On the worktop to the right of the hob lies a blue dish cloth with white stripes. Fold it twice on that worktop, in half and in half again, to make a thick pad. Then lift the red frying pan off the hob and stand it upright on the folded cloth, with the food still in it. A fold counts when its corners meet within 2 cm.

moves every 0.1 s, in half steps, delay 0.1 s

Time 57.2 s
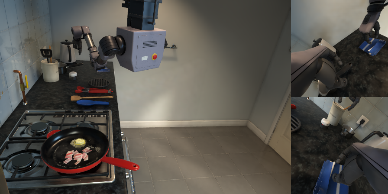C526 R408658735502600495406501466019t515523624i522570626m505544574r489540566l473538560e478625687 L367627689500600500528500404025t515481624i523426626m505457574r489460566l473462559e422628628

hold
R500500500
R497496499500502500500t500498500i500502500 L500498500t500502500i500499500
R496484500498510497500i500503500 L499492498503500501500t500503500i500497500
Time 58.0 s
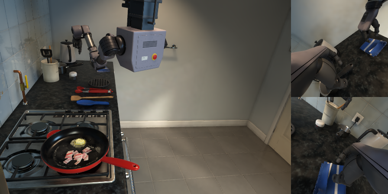C526 R407651735505599491402503478022t515521624i523572626m505544574r489540566l473538560e476623687 L367624689498600502528503404028t515483625i523424626m505457574r489460566l473462559e422627628

R486434499490542490500t500499500i500501500 L499470494508500502500t500501500i500499500
R488432500491542491500t500496500i500504500 L502470495507502505500t500504500i500496500
R490432499492544493500t500499500i500501500 L503470494507502505500t500501500i500499500
R491434496491542496500t500496500i500504500 L503470494507502505500t500505500i500495500
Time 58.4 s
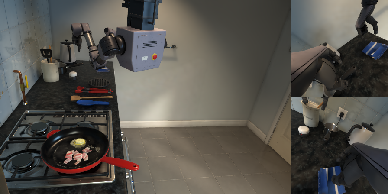C526 R405637735509598482401510509027t515517624i523575626m505544574r489540566l473538560e471617686 L367618688495600508527509404033t515487625i523420626m505457574r489460566l473462559e421627628

R491436496489542497500t500499500i500501500 L502470492508502502500t500501500i500499500
R492434498490544499500t500496500i500504500 L504470491508502502500t500504500i500496500
R491436496490544499500t500499500i500501500 L504470491507500505500t500502500i500498500
R494434494491542500500t500496500i500504500 L506470490507500505500t500505500i500495500
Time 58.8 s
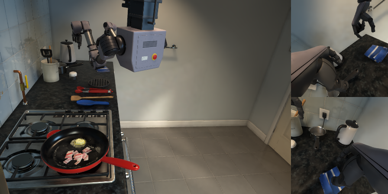C526 R402621734502596472411514543033t515514624i523579626m505544574r489540566l473538560e467611685 L368611686492599515525516405039t515491625i524416626m505457574r489460566l473462559e421626628

R495434496491542500500t500499500i500501500 L505470493507502505500t500502500i500498500
R494436494490542503500t500495500i500504500 L504470491507502505500t500505500i500495500
R494438494491544505500t500498500i500501500 L506470490507502505500t500503500i500498500
R497438495491544505500t500495500i500505500 L505470488509502504500t501506500i501494500
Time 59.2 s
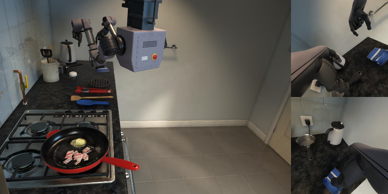C526 R401609732492594467425517564036t515512624i524581626m505544574r489540566l473538560e464607684 L369605685489597520524522405044t514494625i524413626m505457574r489460566l473462559e420626629

R497438495490542508500t500498500i500502500 L506472490509502504500t500503500i500497500
R500438496490542510500t500495500i500505500 L507472487507502505500t500506500i500495500
R503442496489542509500t500498500i500502500 L508472489506502503500t500503500
R503440494490542510500t500495500i500505500 L508472489507502505500t500506500i500495500
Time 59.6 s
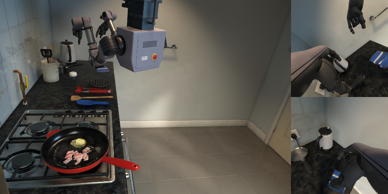C526 R400594731474590465452519586043t515507625i524586626m505544574r489540566l473538560e461601682 L370598682485595526521529407054t515501625i525407626m505457574r489460566l473462559e419625629

R502442495491540512500t500497500i500503500 L507472487507502505500t500503500i500497500
R504448495490538510500t501494500i501506500 L507476487506500503500t500505500i500495500
R504452495491534509500t501493500i501507500 L506478490506500503500t501506499i501493499
R504464495495526507500t500490500i501510500 L505482493505502504500t501507499i501493499
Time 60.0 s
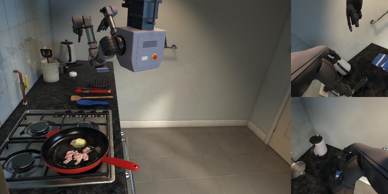C526 R400583730458585468474523594049t515503625i524590626m505544574r489540566l473538560e459598680 L371593680483593531520534408061t514505625i525403626m505457574r489460566l473462559e419624629

R503476496497518506500t500489499i501510499 L504488495504502503500
R501488497t500491498i501509498 L503492496t500503499
hold
hold
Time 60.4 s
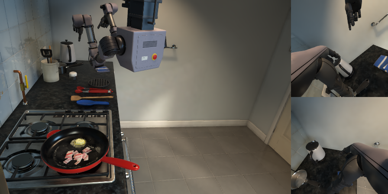C526 R400577730450582472487524596068t515490624i526602625m505544574r489540566l473538560e458595679 L372590679481592534518537409071t515512623i526395625m505457574r489460566l473462559e419624629

Ri500501500
hold
hold
Lm500500508r500501503l500501501
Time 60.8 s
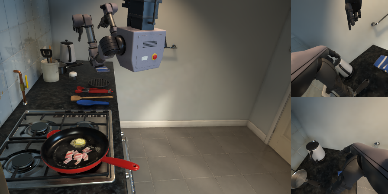C526 R400577730450582472487524596072t515488623i526606624m505544574r489540566l473538560e458595679 L372590679481592534518537409071t515512623i526395625m505457574r489460566l473462559e419624629

Li500499500m500494527r501503519l501503511
Lm500468546r499481546l499494534
Lm500446542r496448552l494465548
Lm500449524r495434535l488439534
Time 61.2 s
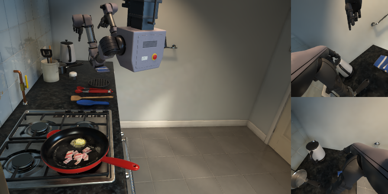C526 R400577730450582472487524596072t515488623i526605624m505544574r489540566l473538560e458595679 L372590679481592534518537409074t515512623i526396625m505451602r489462587l474465572e419624629

Lr496450511
Lm500483500r498480499l494470497
Lr499492499l497488496
hold
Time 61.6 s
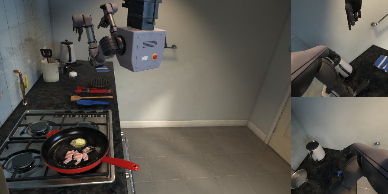C526 R400577730450582472487524596072t515488623i526605624m505544574r489540566l473538560e458595679 L372590679481592534518537409096t515512623i526396625m505399626r484397622l462406607e419624629

Ll499495497
Rm500500506r500500502
Rm500506525r501497517l501497508
Rm500530545r499517545l500504532
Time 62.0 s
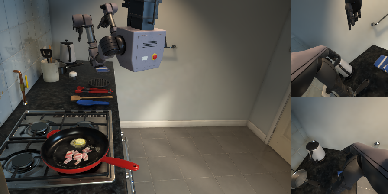C526 R400577730450582472487524596072t515488623i526605624m505543575r489540566l473538560e458595679 L372590679481592534518537409096t515513623i526396625m505394626r484393622l461399603e419624629

Rm500555544r497549553l494532547
Rm500552526r495566537l488559537
Rm500532508r496546514l488559513
Rm500516499r498522500
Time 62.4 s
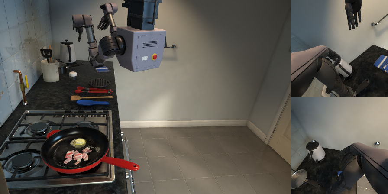C526 R400577730450582472487524596095t515488623i526605624m505590626r486580622l468564608e458595679 L372590679481592534518537409096t515512623i526396625m505394626r484393622l460398603e419624629

Rm500508499r499510498l497513495
Rl499505497
hold
Rr500501500 B500500503
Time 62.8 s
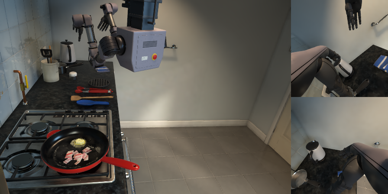C526 R400577730450582472487524596096t515488623i526605624m505606625r484605622l461600604e458595679 L372590679481592534518537409096t515512623i526396625m505394626r484393622l460398603e419624629

B499500508
R500500500 B498500514
B498500519
B498501524
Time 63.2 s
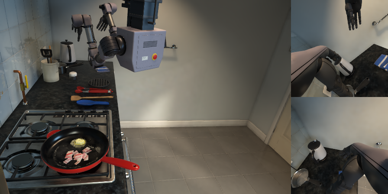C526 R397577727451582471485524596096t515488623i526605624m505606625r484606622l461599605e456595678 L370590676481592534520537409096t515512623i526396625m505394626r484393622l460398603e418624627

B497501530
B496501536
B496500541
B496500546
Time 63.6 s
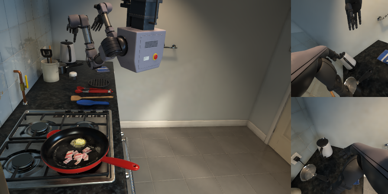C526 R387577717454582467476524594096t515488623i526605624m505606625r484606622l461599605e450595673 L365590663478592532528537412096t515512623i526396625m505393626r484393622l460398603e416624618

B495501551
B494501555
B494501560
B494501563
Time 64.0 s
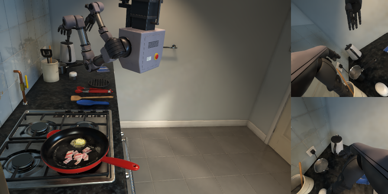C526 R371577697459582460463524589096t515488623i526605624m505606625r484606622l461599605e440595663 L357590640473592528541537417096t515512623i526396625m505393626r484393622l460398603e415624604

B493501568
B492501572
B492501574
B492501577
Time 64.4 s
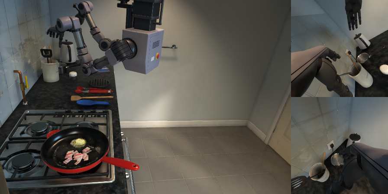C526 R356577667468582453446524580096t515488623i526605624m505606625r484606622l461599605e430595647 L353590609468592522557537427096t515512623i526396625m505393626r484393622l460398603e417624585

B492500581
B492500582
B492501582
B491501584
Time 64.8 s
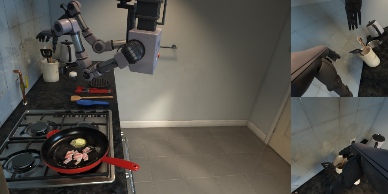C526 R345577628480582447428524565096t515488623i526605624m505606625r484606622l461599605e422595627 L356590571464592514572537442096t515512623i526396625m505393626r484393622l460398603e424624563

B491501586
B491501587
B491501587
B491501588
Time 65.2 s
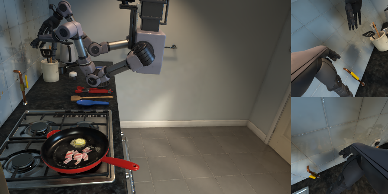C526 R344577586494582444414524545096t515488623i526605624m505606625r484606622l461599605e419595603 L369590533461592505585537462096t515512623i526396625m505393626r484393622l460398603e437624542

B491501588
B492501586
B492501585
B492501582
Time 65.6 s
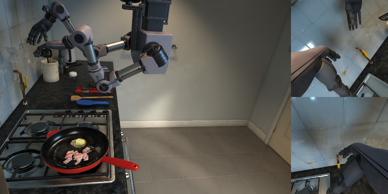C526 R354577542509582444405524521096t515488623i526605624m505606625r484606622l461599605e422595579 L392590498461592494592537486096t515512623i526396625m505393626r484393622l460398603e455624524

B491501582
B492501579
B492501578
B492501573
